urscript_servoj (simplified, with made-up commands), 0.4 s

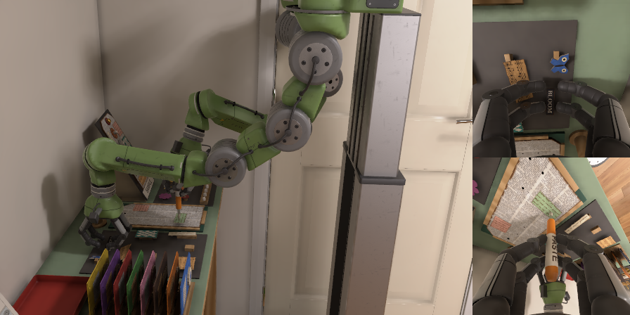R joints -27 -30 50 96 44 -112 -70, 422 12 110, 30 30 -91, -71 71 0, 10, tips 19 -13 146, 18 14 147, -18 7 144, -18 -7 144. L joints -4 16 25 55 141 117 -39, 582 166 16, 3 0 -100, 100 -6 3, 16, tips 18 16 130, 18 -16 130, -18 -16 131, -18 16 131. Torso joints 731. Base. Camera 214 1317 727, 3 -93 -37, -100 -4 2
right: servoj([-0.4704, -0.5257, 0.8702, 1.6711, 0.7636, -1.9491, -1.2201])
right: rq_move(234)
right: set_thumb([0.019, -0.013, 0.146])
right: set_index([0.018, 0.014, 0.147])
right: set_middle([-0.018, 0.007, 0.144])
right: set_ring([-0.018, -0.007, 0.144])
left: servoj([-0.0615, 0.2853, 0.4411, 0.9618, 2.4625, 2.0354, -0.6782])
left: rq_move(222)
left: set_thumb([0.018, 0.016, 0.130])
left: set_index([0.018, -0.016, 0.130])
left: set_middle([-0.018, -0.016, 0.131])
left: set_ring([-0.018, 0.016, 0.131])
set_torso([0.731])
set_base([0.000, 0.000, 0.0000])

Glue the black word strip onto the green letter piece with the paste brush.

right: servoj([-0.4705, -0.5246, 0.8586, 1.6695, 0.7549, -1.9323, -1.2305])
right: rq_move(255)
right: set_thumb([0.019, -0.007, 0.144])
right: set_index([0.018, 0.003, 0.143])
right: set_middle([-0.018, 0.004, 0.143])
right: set_ring([-0.018, -0.004, 0.143])
left: servoj([-0.0629, 0.3127, 0.4248, 0.9290, 2.4641, 2.0340, -0.6845])
left: set_thumb([0.018, 0.017, 0.130])
left: set_index([0.018, -0.015, 0.131])
left: set_ring([-0.018, 0.015, 0.131])
